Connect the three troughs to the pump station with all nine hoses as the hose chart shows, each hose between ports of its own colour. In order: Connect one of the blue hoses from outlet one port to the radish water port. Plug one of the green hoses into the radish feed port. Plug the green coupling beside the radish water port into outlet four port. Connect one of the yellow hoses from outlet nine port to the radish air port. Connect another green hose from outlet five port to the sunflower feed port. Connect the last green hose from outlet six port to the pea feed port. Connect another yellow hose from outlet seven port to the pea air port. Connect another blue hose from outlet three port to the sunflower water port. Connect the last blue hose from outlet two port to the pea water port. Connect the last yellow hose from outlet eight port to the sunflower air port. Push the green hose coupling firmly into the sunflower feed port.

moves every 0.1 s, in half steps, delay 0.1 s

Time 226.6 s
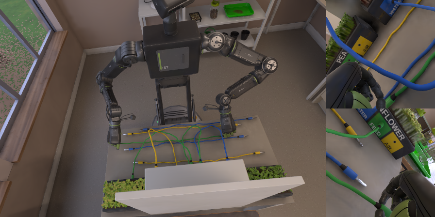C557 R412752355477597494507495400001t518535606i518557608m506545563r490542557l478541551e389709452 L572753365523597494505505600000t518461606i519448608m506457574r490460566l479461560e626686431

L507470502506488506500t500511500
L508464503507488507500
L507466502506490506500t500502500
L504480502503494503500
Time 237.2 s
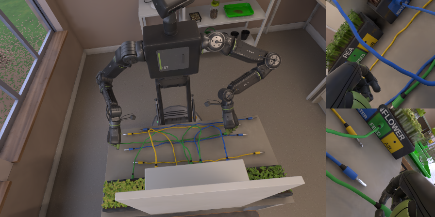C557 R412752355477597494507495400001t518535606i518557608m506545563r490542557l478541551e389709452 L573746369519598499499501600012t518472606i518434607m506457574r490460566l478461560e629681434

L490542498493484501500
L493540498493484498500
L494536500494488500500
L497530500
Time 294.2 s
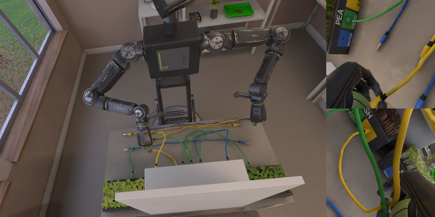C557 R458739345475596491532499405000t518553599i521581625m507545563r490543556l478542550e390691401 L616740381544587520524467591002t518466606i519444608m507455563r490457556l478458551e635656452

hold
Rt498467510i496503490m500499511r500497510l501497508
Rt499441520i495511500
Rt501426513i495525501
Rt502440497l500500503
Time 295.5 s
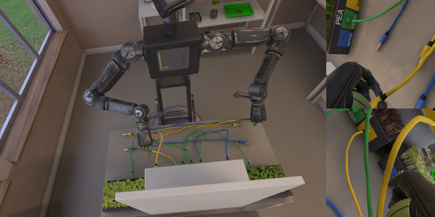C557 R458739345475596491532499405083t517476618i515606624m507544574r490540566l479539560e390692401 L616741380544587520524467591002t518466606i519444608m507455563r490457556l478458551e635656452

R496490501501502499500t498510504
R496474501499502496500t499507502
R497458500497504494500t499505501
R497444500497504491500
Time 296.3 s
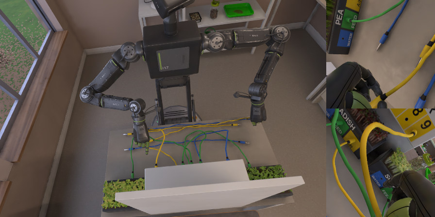C557 R457724345482598490528495404069t514491623i515606624m507544574r490540566l479539560e387686400 L616740381544587520524467591002t518466606i519444608m507455563r490457556l478458551e635656452

R496444498497504491500t500494498
R497456500497504494500t500494498e496478493
R497472503t500497498
R497488503
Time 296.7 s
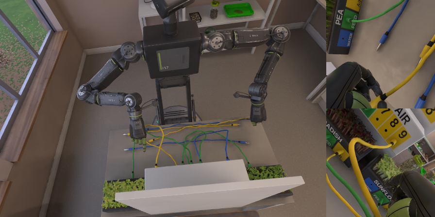C557 R457713344488598487524491403074t515485621i515606624m507544574r490540566l479539560e385682400 L616740380544587520524467591002t518466606i519444608m507455563r490457556l478458551e635656452

R499496501501500499500
Rt500501501
Rt500503502
Rt500503502
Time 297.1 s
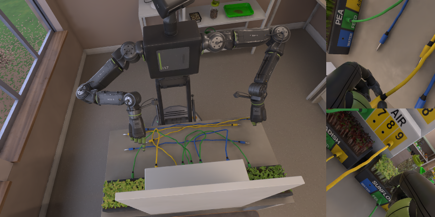C557 R457712344489599488524491403075t515485621i515606624m507544574r490540566l479539560e385681399 L616741381544587520524467591002t518466606i519444608m507455563r490457556l478458551e635656452

hold
Rt500501501
hold
hold
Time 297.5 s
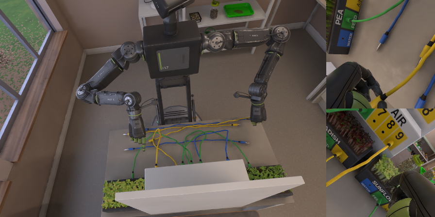C557 R457712344489599488524491403072t515488623i515606624m507544574r490540566l479539560e385681399 L616741380544587520524467591002t518466606i519444608m507455563r490457556l478458551e635656452

R504498521504500502500t500513501i500489502 L511500503493498501500
R509500541508498506500t500512501 L525502503486496502500
R518504557513496507500t500512500i500487500 L538504505480496505500
R528508564514496509500t500508495i500489492 L545504504477496508500
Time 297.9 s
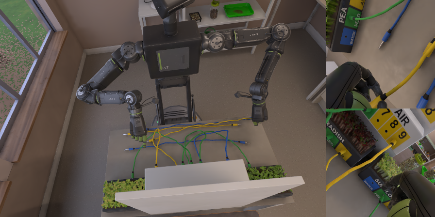C557 R458712348487599491524494403056t515498625i515596626m507544574r490540566l479539560e386681399 L619741380543589516523472593002t518466606i519444608m507455563r490457556l478458551e635654454

R539514565513498507500t500511489i500489487 L549504503477494508500
R548520556508498506500t501511484i501489484 L548506504479492507500
R557530545t501510487i501490490 L544504505484492507500
R563536534499498501500t501512492i501490495 L538502502490492507500
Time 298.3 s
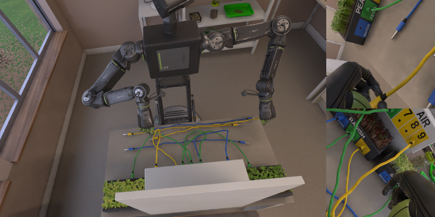C557 R466715362482598499526504404034t516512614i516580612m507544574r490540566l479539560e394687392 L629743381538593503520489597002t518466607i519444608m507455563r490457556l478458551e634647458

R562544524494498500500t501510497 L532500502494492506500t500484492
R556550518493498498500t501508499i501495500e551540487 L527500502497492506500
R546560514493500498500t501505500i501495500e541536497 L524500502498492504500
R535566511494500500500t500498500i501496499l500500499 L523500501499492501500
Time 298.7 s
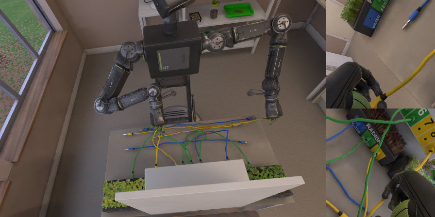C557 R479725367481598496528501404017t517525606i517570608m507544574r490540566l479539560e407696388 L636744381533594501514494599002t518466606i519444608m507455563r490457556l478458551e634645460

R524568508496500498500t500499500i500498500l501500500 L517498500499494501500
R517566506t500501500l501500500 L511500500500494500500
R507552504t500501500i500498500 L507498502500496500500
R500536503t500508497i501491496m500500498r500500498l500501498 L504498502
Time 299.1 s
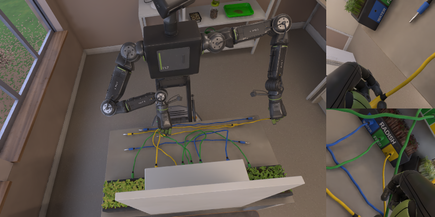C557 R486740368482598493527498404014t517526606i517566608m507544574r490540566l479539559e411704391 L641745381532595502509495599002t518466606i519444608m507455563r490457556l478458551e634645459

R497518503t500502499i500498499m499500500r499500500l499500500
R497506503t500500501i499503502m500500501r500500501
Rm500500502 L499498501
Ri500503501l501500501
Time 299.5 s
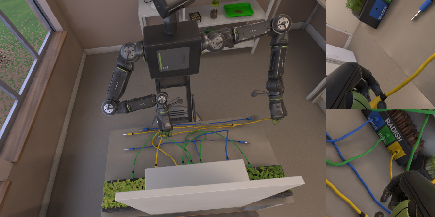C557 R486745369482598493527498404009t517529605i518563607m506544573r490540566l478539559e411705393 L641745381531595502508495600002t518466606i519444608m507455563r490457556l478458551e634645459

R496502501
R490516501499508499500
R484534504496516498500e498512513
R482544504496520498500
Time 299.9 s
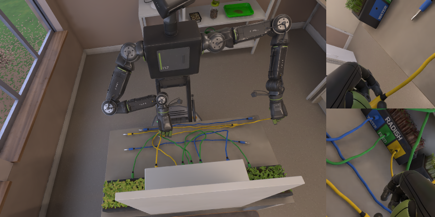C557 R485746368482598493525498403012t517528607i518566608m506544574r490540566l479539560e411706393 L641745381531595502508495600002t518466606i519444608m507455563r490457556l478458551e634646459

R482548504499518499500 L499496501500498500500
R489544503499510499500
R494538503499504499500 L497496503500500500500
R497528503r499500499l500500499
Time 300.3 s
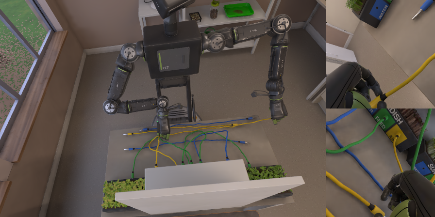C557 R482756369482598494514496401012t517528607i518566608m506544574r490540566l479539560e410709397 L642745381531595503507495600002t518466606i519444608m507455563r490457556l478458551e634646459

R499518501 L499498501
hold
R497506500
Rt501500500i499500500
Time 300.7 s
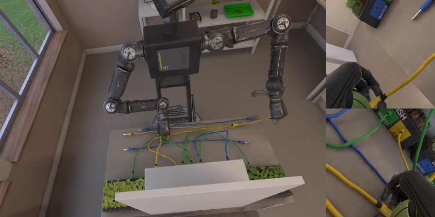C557 R483760369482598494513496401012t516528606i518566608m506544574r489540566l479539559e410710399 L641745381531595502508495600002t518466606i519444608m507455563r490457556l478458551e634646459

hold
Rt501505500i500495500
R497500500r501500500
R497494500
R496494498i501495500
Ri501495500
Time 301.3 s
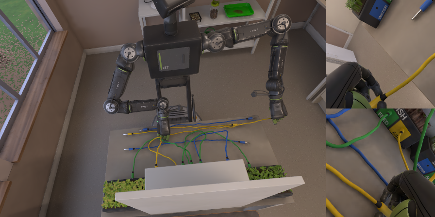C557 R482760369482598494513496401006t517531606i518562608m506544574r490540566l479539559e410710399 L641745381531595502508495600002t518466606i519444608m507455563r490457556l478458551e634646459

Rt500502500i500495500
Rt500501499i500497499
Rt501509495i502490494m500500497r500500498l500500498
R499496501t502517491i503484490r500500497
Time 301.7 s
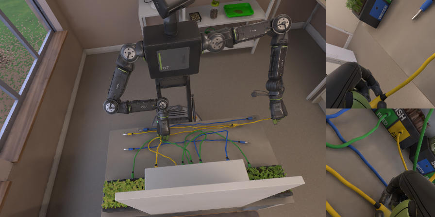C557 R482759369482598494513496401003t517533607i518558608m506544574r490540566l479539559e410710399 L641745381531595502508495600002t518466606i519444608m507455563r490457556l478458551e634646459

R499488501t503518490i504483489m500500497l501500497
R500476500500500503500t502518490m500500497r500500497
R501468501501500507500i503482488m500500497r500500497l501501498e515494481
R504464502500500508500t502518490m500500497l500501498e522494477
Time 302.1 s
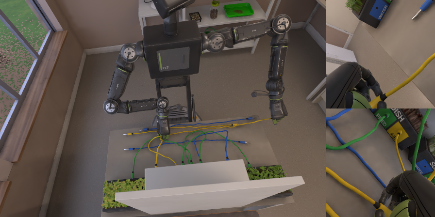C557 R482757369481598494513496401001t518534606i518557608m506544570r491540562l479539556e410710398 L641745381531595503508495600002t518466606i519444608m507455563r490457556l478458551e634646459

R503476503500500506500m500500497r500500497l500500498
Rm500500497l500500498
hold
Rm500500497r499501498l500501498
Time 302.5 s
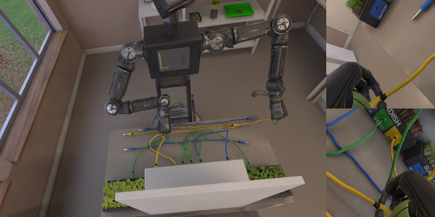C557 R483752369477597494513497401001t518534606i519557608m507544566r491540559l479540553e413709395 L642745381531595503508495600002t518466606i519444608m507455563r490457556l478458551e634646459

hold
hold
Rm500501499r500502499l500501499
hold
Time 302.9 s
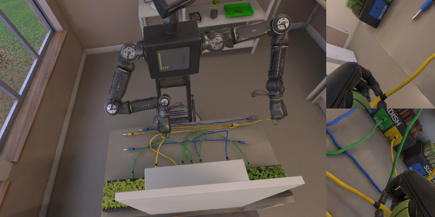C557 R483752369477597494513497401001t518534606i519557608m507544564r490541557l478541552e413709395 L641745381531595502508495600002t518466606i519444608m507455563r490457556l478458551e634646459

Le500510506
Le501516516
hold
Le500510506
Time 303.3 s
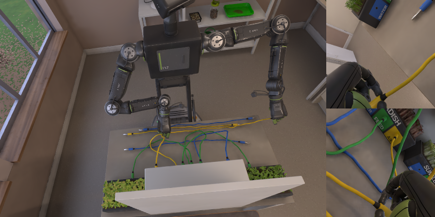C557 R483752369477597494513497401001t518534606i519557608m507545563r490542556l478542551e413709395 L641744381531595502508495600002t518466606i519444608m507455563r490457556l478458551e634647461

hold
Le500512508
L497496503e500514508
R501492501501500501500 L496492501e500512514
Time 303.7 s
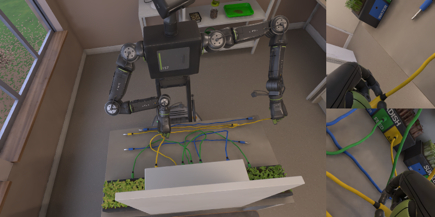C557 R483752369477597494513497401001t518534606i519557608m507545563r490542556l478542551e413709395 L642745381531595502508495600002t518466606i519444608m507455563r490457556l478458551e634649462

R510472510501496504500 L494476508499506499500
R519450517503490506500 L491456511494512497500
R525428520503480509500 L480438514492520494500
R526414519500472511500e540456437 L469428513492526491500
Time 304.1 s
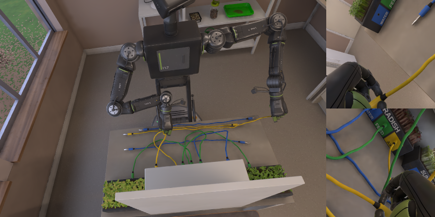C557 R486745372474596494519498402001t518534606i519557608m507545563r490542556l478542551e416709393 L640738382533594498514497599002t518466606i519444608m507455563r490457556l478458551e633649467

R521414513501468513500e533412410 L462430509493528493500
R511422506501468513500e526394414 L459436503496528493500
R507428502501466513500e517398434 L456442500496528493500
R504434499500466511500e508400451 L453448497496530493500
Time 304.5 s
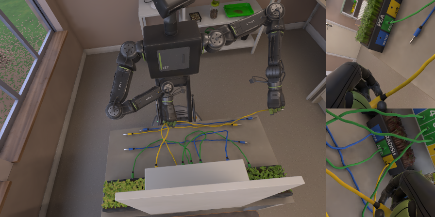C557 R490727374468594486541501409001t518535606i519557608m507545563r490542556l478542551e423693377 L633724383537592486534501594002t518466606i519444608m507455563r490457556l478458551e630640475

R504436493498466510500e500406465 L451452492497530494500
R505440487498466507500e488426481 L447458487497530494500
R505444482498466504500 L444466482499532496500
R502446476497464503500 L441470476499532496500e499472473
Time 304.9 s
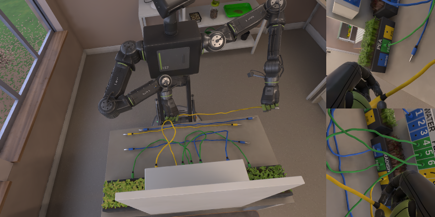C557 R491714371466591476563503423001t518535606i519557608m507545563r490542556l478542551e423674370 L622714380537589475555501584002t518466606i519444608m507455563r490457556l478458551e627631475

R502448470494464500500 L437476469497534497500e506492469
R501452469494464497500 L433482464499534499500
R498458469494466494500 L433486461499534499500
R495460466495466491500 L432490457500534500500
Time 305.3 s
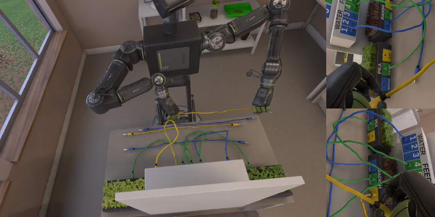C557 R492703364475590464582500443001t518535606i519557608m507545563r490542556l478542551e413665371 L609710372532588466574500568002t518466606i519444608m507455563r490457556l478458551e628628468

R495462463493466490500 L432496454500534500500
R497466459493466487500 L433500450500534500500
R497470456493466487500 L433504447500534500500
R497472453496466487500 L435510446501534501500
